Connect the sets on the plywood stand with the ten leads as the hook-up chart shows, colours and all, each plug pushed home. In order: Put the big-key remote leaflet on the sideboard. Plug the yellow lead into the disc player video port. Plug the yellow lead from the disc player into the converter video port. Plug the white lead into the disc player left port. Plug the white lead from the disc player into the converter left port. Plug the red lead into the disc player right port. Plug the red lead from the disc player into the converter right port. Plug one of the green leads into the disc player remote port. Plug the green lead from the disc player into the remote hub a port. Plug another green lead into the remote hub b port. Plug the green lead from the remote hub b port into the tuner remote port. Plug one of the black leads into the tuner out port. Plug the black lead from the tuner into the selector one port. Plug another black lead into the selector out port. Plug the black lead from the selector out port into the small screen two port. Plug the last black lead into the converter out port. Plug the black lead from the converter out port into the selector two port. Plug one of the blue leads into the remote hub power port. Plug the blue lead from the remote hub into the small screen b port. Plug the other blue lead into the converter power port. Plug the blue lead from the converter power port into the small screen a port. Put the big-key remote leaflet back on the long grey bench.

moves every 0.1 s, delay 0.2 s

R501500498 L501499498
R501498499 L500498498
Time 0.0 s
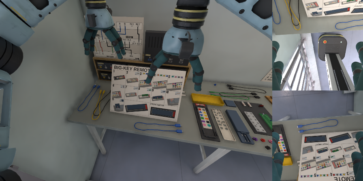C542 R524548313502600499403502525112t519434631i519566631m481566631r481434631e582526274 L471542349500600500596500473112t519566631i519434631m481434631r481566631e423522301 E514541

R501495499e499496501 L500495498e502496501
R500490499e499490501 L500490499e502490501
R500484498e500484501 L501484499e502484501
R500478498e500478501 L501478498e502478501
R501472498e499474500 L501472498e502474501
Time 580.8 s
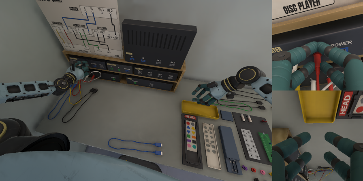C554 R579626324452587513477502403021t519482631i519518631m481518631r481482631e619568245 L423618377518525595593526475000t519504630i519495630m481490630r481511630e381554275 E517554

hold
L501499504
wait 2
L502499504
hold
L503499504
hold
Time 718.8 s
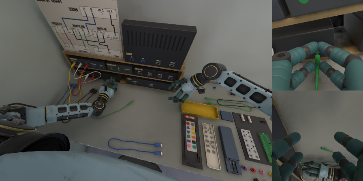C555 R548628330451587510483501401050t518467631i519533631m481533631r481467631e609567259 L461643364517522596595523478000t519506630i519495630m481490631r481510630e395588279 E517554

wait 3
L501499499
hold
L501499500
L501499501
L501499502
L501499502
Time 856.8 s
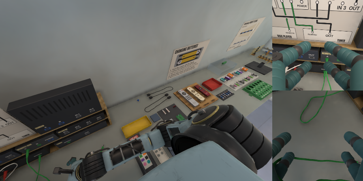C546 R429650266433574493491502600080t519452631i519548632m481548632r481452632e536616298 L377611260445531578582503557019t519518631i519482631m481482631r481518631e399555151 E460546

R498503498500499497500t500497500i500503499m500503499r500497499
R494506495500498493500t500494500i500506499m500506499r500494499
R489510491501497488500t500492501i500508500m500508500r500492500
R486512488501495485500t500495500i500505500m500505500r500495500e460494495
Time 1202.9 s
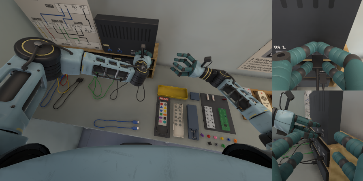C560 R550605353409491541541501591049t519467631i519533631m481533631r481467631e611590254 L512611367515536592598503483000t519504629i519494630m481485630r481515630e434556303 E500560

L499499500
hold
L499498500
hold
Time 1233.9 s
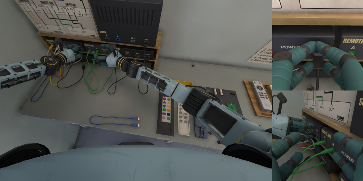C560 R452603367416503554554500584049t519467631i519533631m481533631r481467631e558593287 L412615383514535592599503484000t519501631i519492633m481487630r481516630e382555269 E500560

hold
hold
L502499500
hold
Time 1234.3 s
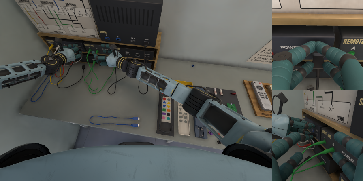C560 R452603367416503554554500584049t519467631i519533631m481533631r481467631e558593288 L412615383515535592599503483000t519501631i519492633m481487630r481516630e383555270 E500560

L502499500
L502499500
hold
hold
L502498500
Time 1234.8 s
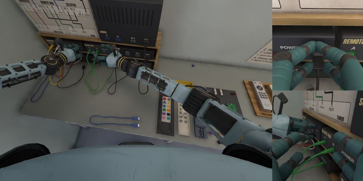C560 R452603367416503554554500584049t519467631i519533631m481533631r481467631e558593288 L412615383514535592599503484000t519501631i519492633m481487630r481516630e383556270 E500560

hold
hold
hold
hold
L501499500
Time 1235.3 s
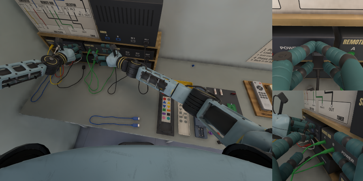C560 R452603367416503554554500584049t519467631i519533631m481533631r481467631e558593288 L412615383514535592599503484000t519501631i519492633m481487630r481516630e383555270 E500560

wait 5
L501499501
hold
L501500502
hold
hold
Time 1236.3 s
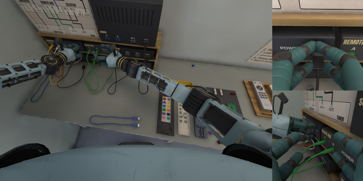C560 R452603368416503554554500584049t519467631i519533631m481533631r481467631e558593288 L412615384514535592599503484000t519501631i519492633m481487630r481516630e383556270 E500560

L502499501
hold
L502498502
hold
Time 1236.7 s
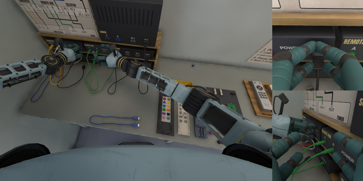C560 R452603368416503554554500584049t519467631i519533631m481533631r481467631e558593288 L412615384514536592599503483000t519501631i519492633m481487630r481516630e383556271 E500560

hold
hold
hold
hold
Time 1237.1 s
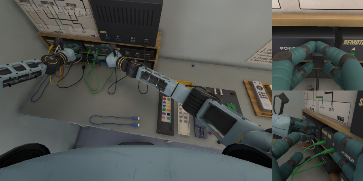C560 R452603368416503554554500584049t519467631i519533631m481533631r481467631e558593288 L412615384515536592599503483000t519501631i519492633m481487630r481516630e383556271 E500560

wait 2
L501499502503500499500
L501499502505500499500
L501499502506500499500
L501499502506499499500
L502499502507499499500
L502499502507499499500
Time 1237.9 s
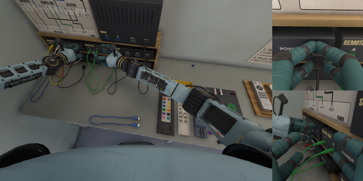C560 R452603368416503554554500584049t519467631i519533631m481533631r481467631e558593288 L412615384515532593599502483000t519501631i519492633m481487630r481516630e383558270 E500560

R501500500 L502500502507500499500
L502499503507500499500
hold
hold
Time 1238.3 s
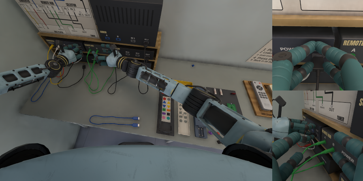C560 R452603368416503554554500584049t519467631i519533631m481533631r481467631e558593288 L412615384515526595599502484000t519501631i519492633m481487630r481516630e383561270 E500560

L502497503
hold
hold
L502498504
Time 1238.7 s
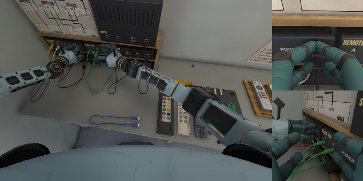C560 R452603368416503554554500584049t519467631i519533631m481533631r481467631e558593288 L412615384515523596599502484000t519501631i519492633m481487630r481516630e383562269 E500560

hold
hold
hold
Lt500474482i500539469m500534478r500465478
L502498504502500500500t500474481i500540468m500534477r500464477
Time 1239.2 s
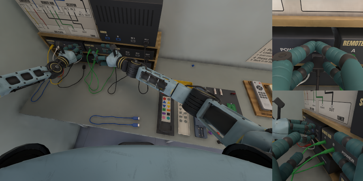C560 R452603368416503554554500584049t519467631i519533631m481533631r481467631e558593288 L412615385515523596599502484000t519501631i519492633m481487630r481516630e383562270 E500560

L502498505503500500500
L502498505504500499500
L502499505504500499500
L502499504504500499500
L502498503504499500500
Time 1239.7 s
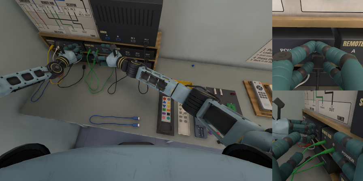C560 R452603368416503554554500584049t519467631i519533631m481533631r481467631e558593288 L412615385515521597599502484000t519501631i519492633m481487630r481516630e384563270 E500560

L503498504505499500500
hold
L502498504
L502498505
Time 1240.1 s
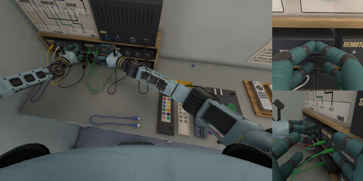C560 R452603368416503554554500584049t519467631i519533631m481533631r481467631e558593288 L413615385515518597599503484000t519501631i519492633m481487630r481516630e384564270 E500560

hold
L502497505
L502498506
hold
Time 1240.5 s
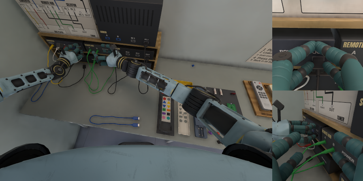C560 R452603368416503554554500584049t519467631i519533631m481533631r481467631e558593288 L413615386515517597599503485000t519501631i519492633m481487630r481516630e384564270 E500560

Lt500474482
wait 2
L502499501501500500500m500534478
L502499502
L502499501502500500500
